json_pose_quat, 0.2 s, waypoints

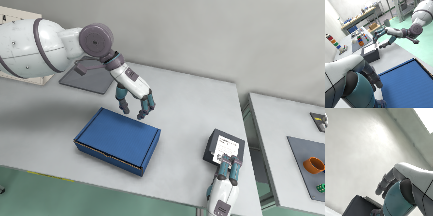R 788 -334 81, 96 6 -28, 28 2 96, 37, tips 21 29 153, 30 86 154, 6 87 154. L 779 12 132, -6 -2 -100, -24 97 -1, 30, tips 21 -33 153, 29 -83 154, 6 -83 154. Base. Camera 454 -207 599, 63 23 -74, 46 -88 13
{"right": {"position": [0.788, -0.334, 0.081], "rotation": [0.410, 0.547, 0.583, 0.439], "gripper": 0.037, "thumb": [0.021, 0.029, 0.153], "index": [0.030, 0.086, 0.154], "middle": [0.006, 0.087, 0.154]}, "left": {"position": [0.779, 0.012, 0.132], "rotation": [0.033, 0.122, -0.992, 0.007], "gripper": 0.030, "thumb": [0.021, -0.033, 0.153], "index": [0.029, -0.083, 0.154], "middle": [0.006, -0.083, 0.154]}, "base": [0.000, 0.000, 0.000]}

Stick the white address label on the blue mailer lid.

{"right": {"position": [0.796, -0.334, 0.082], "gripper": 0.036}, "left": {"rotation": [0.032, 0.122, -0.992, 0.008], "thumb": [0.021, -0.032, 0.153], "middle": [0.006, -0.083, 0.153]}}
